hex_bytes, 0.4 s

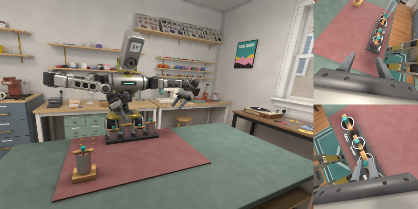R -176 286 831, 49 87 7, 14 0 -99, 16. L 144 212 928, -58 72 -38, -54 0 84, 60. Base. Camera 1269, 1 22 98, 100 -6 0

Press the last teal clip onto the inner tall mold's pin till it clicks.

81C7FE891800800800FF88027FF808800800800750800800800
